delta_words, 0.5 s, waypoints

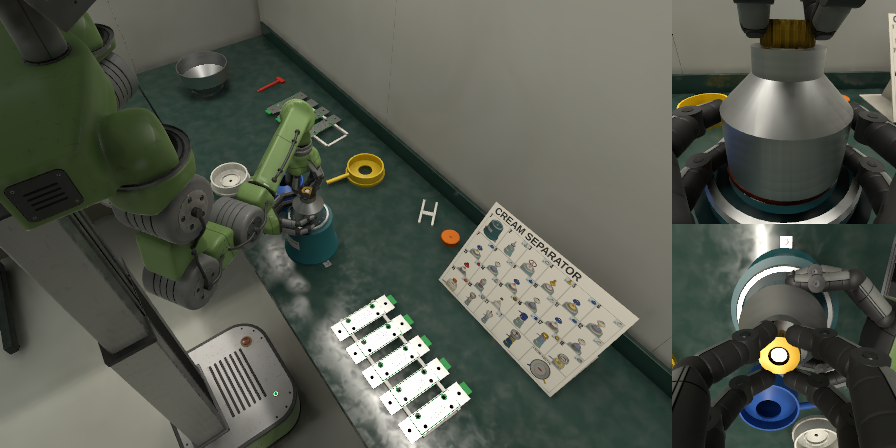R -106 880 861, 1 100 1, -82 1 -58, 5, tips 22 -12 146, 18 9 146, -18 7 145, -18 -15 146. L -114 961 858, 90 10 44, 44 1 -90, 81, tips 18 50 147, 18 -47 146, -18 -48 146, -18 51 146. Base. Camera 1919, -2 77 64, 100 2 0

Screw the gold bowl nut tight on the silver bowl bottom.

R left 2 down 4 near 4 tipleft 1 close 5t496513494i500482492m500485492r500520492 L right 3 up 1 tipaway 0 close 14t500477498i500530497m500530496r500466496 B500500500
